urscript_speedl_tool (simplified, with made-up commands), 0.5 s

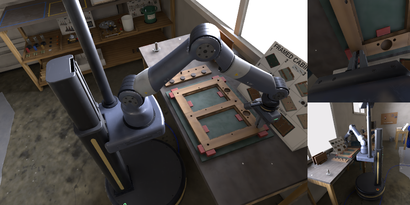R 397 791 543, 0 100 0, -31 0 95, 8. Base. Camera 846, -8 74 67, 99 10 0

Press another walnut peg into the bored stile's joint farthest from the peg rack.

speedl(in_tool([0.001, -0.002, 0.011, 0.00, 0.00, 0.00]), a=5)
rq_move(254)
set_base([0.000, 0.000, 0.000])
